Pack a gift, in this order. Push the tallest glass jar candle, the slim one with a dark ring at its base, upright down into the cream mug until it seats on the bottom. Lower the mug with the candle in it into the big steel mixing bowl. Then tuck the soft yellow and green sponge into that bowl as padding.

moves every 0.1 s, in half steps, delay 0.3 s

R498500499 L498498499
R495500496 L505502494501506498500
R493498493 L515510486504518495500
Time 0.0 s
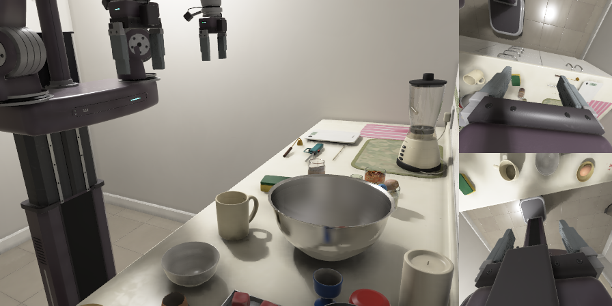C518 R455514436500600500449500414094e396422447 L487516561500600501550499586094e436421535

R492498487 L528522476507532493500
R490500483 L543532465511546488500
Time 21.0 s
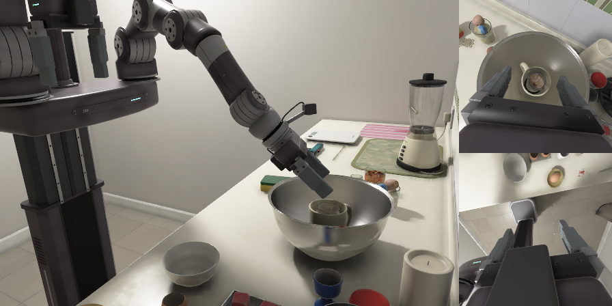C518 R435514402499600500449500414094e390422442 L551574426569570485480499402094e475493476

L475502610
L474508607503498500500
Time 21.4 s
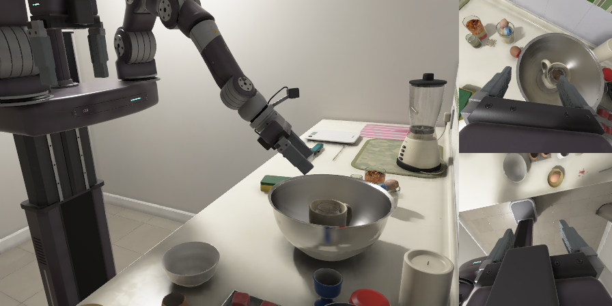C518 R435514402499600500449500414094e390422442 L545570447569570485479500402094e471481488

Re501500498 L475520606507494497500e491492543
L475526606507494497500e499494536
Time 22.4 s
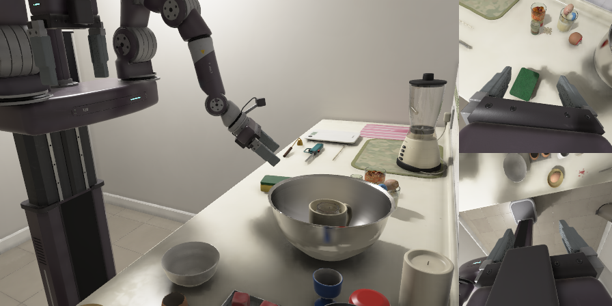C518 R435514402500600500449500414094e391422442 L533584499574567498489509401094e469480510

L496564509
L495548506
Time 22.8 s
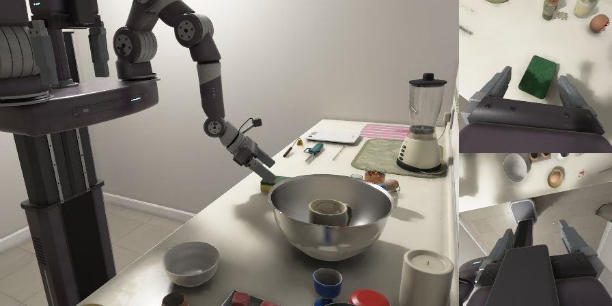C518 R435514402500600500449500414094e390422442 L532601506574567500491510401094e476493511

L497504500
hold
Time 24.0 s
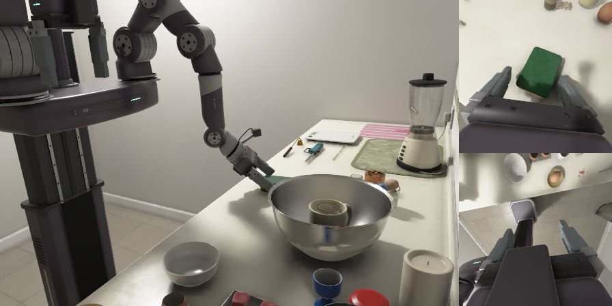C518 R435514402499600500449500414094e391422442 L532607506575567500491510401091e478501510

L499500502500500500490
L499500502500500500490
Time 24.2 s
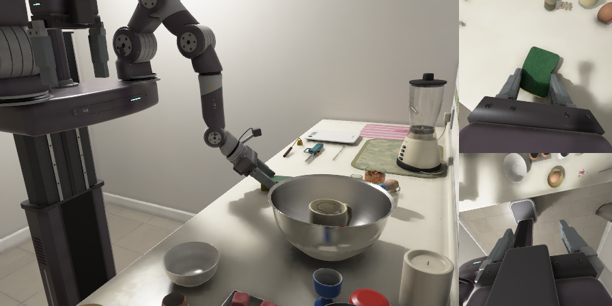C518 R435514402499600500449500414094e391422442 L532607506575567500491510401055e478501510

L499500502500500500490
L499500502500500500490
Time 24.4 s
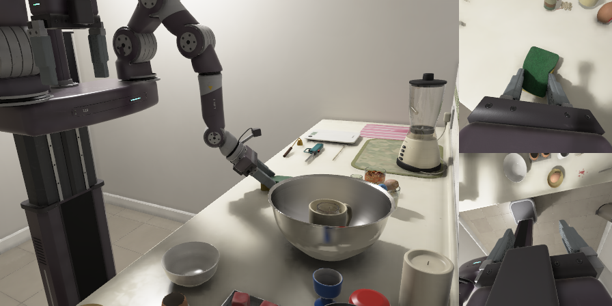C518 R435514402500600500449500414094e391422442 L532607506575567500491511401046e478501510

L499500502
L499502502500500500496
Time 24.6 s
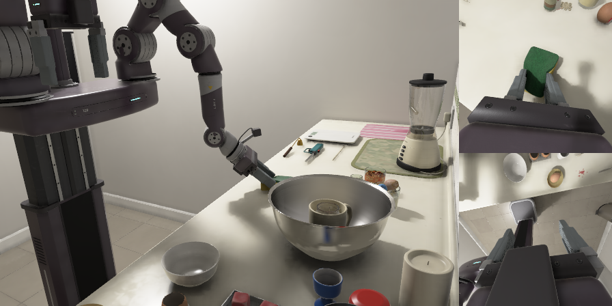C518 R435514402500600500449500414094e391422442 L532607506575566500491511401038e478501510

L499502502
L499494502
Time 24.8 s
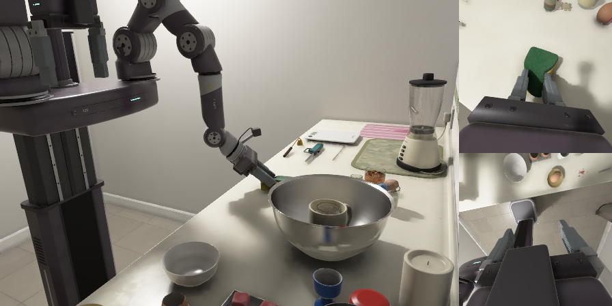C518 R435514402500600500449500414094e391422442 L532607506575566500491511401030e478501510

L498482503
L499466502
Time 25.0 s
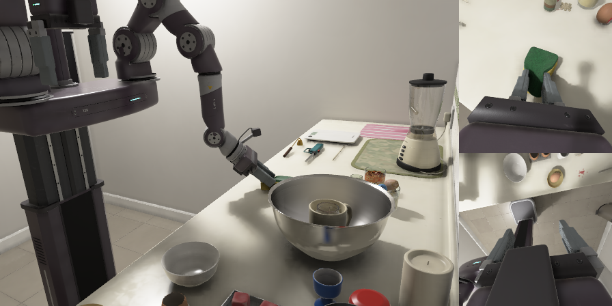C518 R435514402500600500449500414094e391422442 L532607506575566500491511401029e478501510

L499454502500498500490
L497456500500498500490
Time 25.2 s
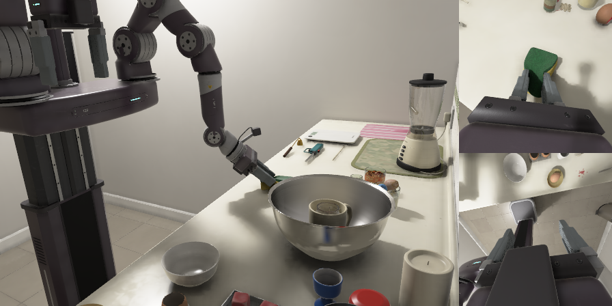C518 R435514402500600500449500414094e391422442 L532606506575566500491511401029e477500510

L497466500500500500507
L499500502500500500500
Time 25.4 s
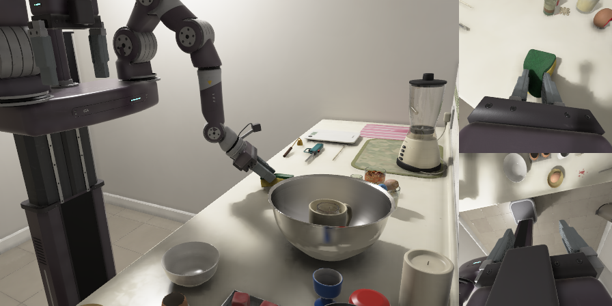C518 R435514402499600500449500414094e391422442 L532601506575566501491511401021e477495510

hold
hold
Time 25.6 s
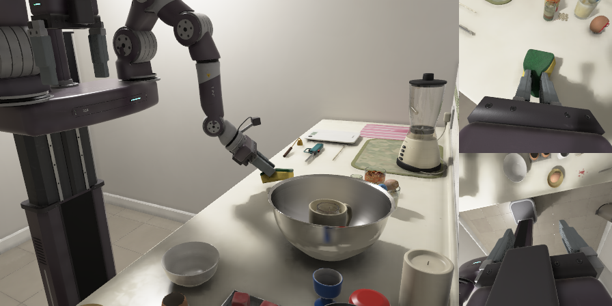C518 R435514402499600500449500414094e391422442 L531598506575567501491511401020e476493511

hold
L497498500
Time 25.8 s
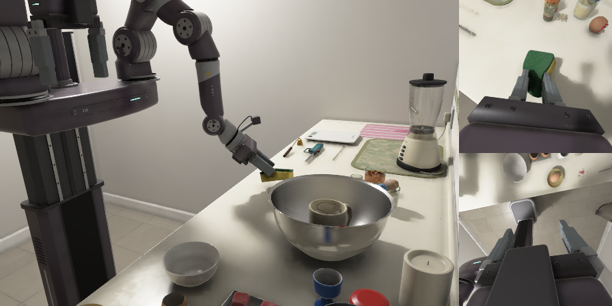C518 R435514402500600500449500414094e391422442 L531599506575567501492511401029e476493511

L497496500500500500497
L498484496
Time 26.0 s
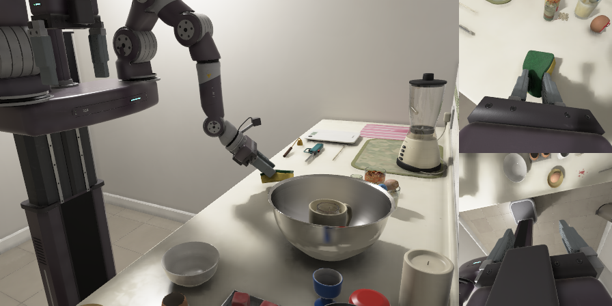C518 R435514402499600500449500414094e391422442 L532599506575567501492511401030e476493511

L500466493
L501438488
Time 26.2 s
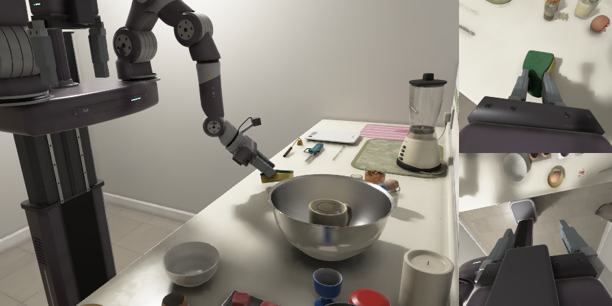C518 R435514402500600500449500414094e391422442 L531599506575567501492511401029e476493511

L498506503
hold
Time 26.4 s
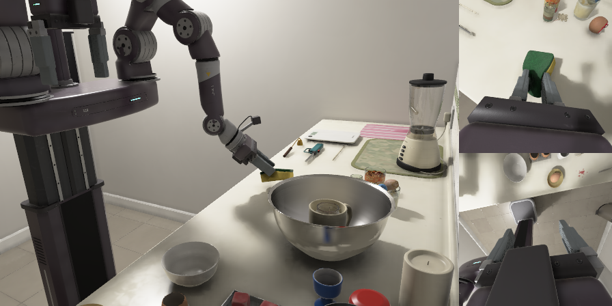C518 R435514402499600500449500414094e391422442 L531597506575567501491511401028e476492510

L495524506500500500503
hold
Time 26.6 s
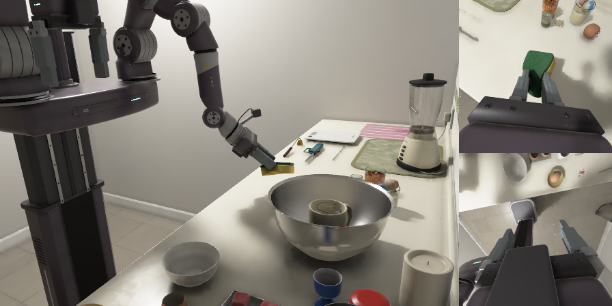C518 R435514402499600500449500414094e391422442 L532590504575566501491511401028e475486510

L497498500500500500496
L499498502500500500490
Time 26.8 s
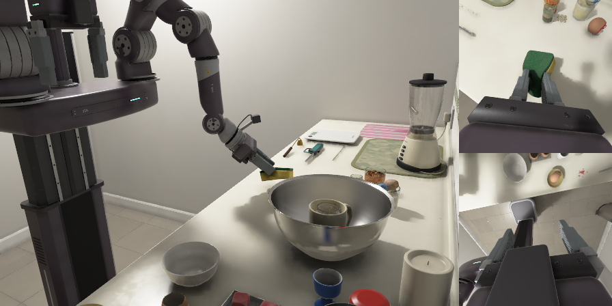C518 R435514402500600500449500414094e391422442 L531596506575566501492511401029e476491510

L499498502500500500490
L499500502500500500494
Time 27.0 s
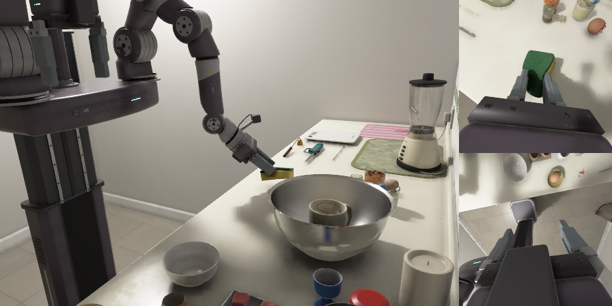C518 R435514402499600500449500414094e391422442 L531596506575567501491511401032e476491510

hold
L497496500
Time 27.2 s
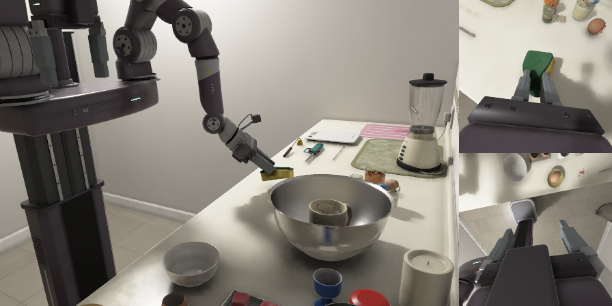C518 R435514402500600500449500414094e391422442 L531596506575567501491511401022e476490510

L499498502
L499500502
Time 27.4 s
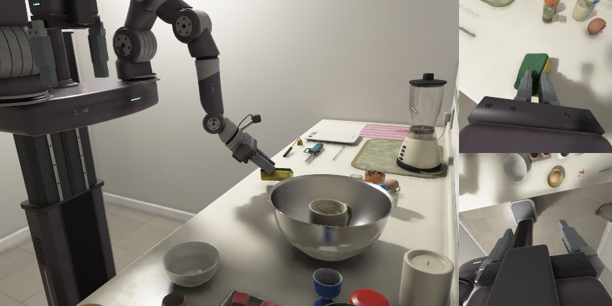C518 R435514402500600500449500414094e391422442 L531596506575567501491511401018e476491510

hold
L497498500500500500505
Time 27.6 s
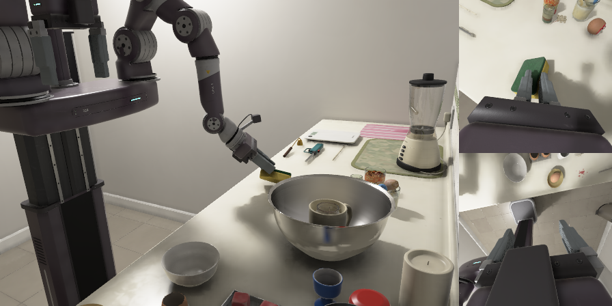C518 R435514402499600500449500414094e391422442 L531596506575567501491511401018e476490510

hold
hold
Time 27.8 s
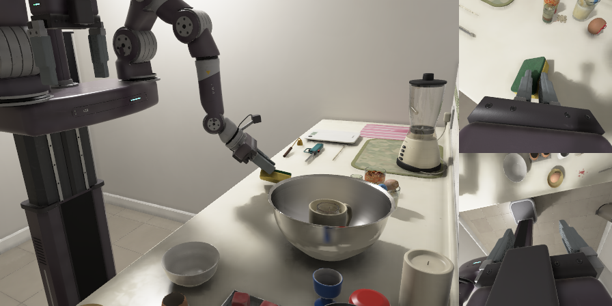C518 R435514402500600500449500414094e391422442 L532596506575567501491511401018e476491510

L499498502500500500540
L499498502500500500540
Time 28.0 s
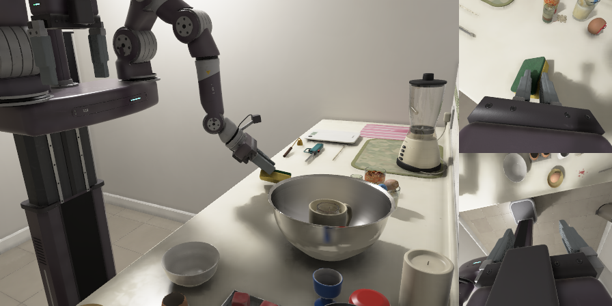C518 R435514402499600500449500414094e391422442 L531596506574567501491511401023e476491510

L499498502500500500540
hold
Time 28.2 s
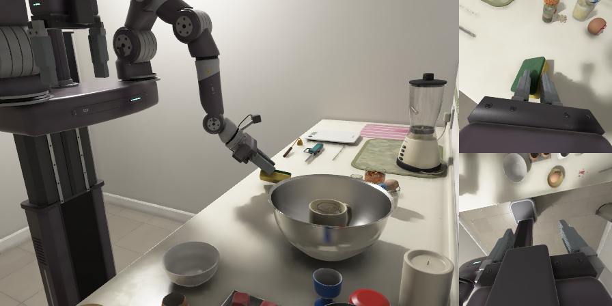C518 R435514402499600500449500414094e391422442 L531596506574567501491511401039e476491510

hold
hold
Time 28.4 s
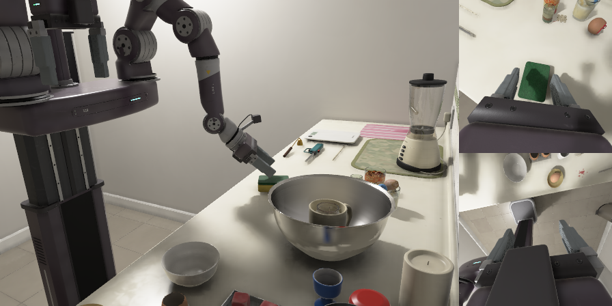C518 R435514402499600500449500414094e391422442 L531596506574567501491511401079e476491510

L497502500498500503497
L496506502496500509500
L494512501493498517497
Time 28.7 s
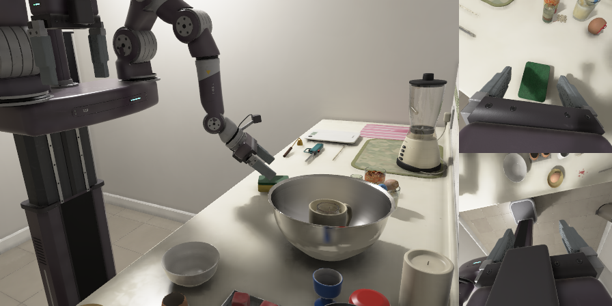C518 R435514402499600500449500414094e391422442 L532596506574567501491511401094e476491510

L493516503491498523500
L493518503491498526497
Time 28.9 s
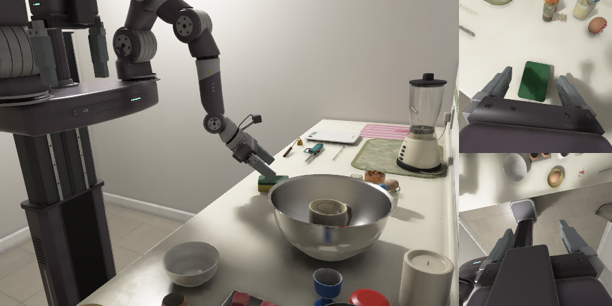C518 R435514402500600500449500414094e391422442 L531597506573568500491510401091e476490511

L493520503492498524500
L493532503494498518497
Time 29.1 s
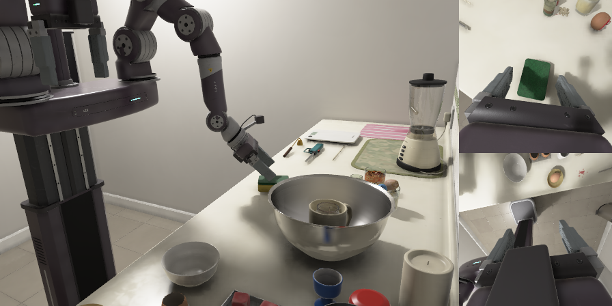C518 R435514402500600500449500414094e391422442 L531599506568573499492507401088e477490511

L496542502496500509500
L496540502498500503497
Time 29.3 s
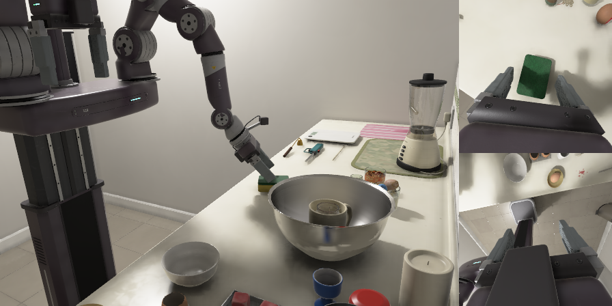C518 R435514402500600500449500414094e391422442 L531601506561579497492503400085e478489513

L497528500
L497514500500500500500
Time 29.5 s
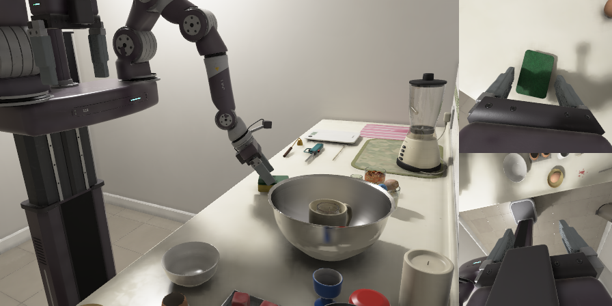C518 R435514402500600500449500414094e391422442 L530605506557582496492501400082e480490514

hold
hold
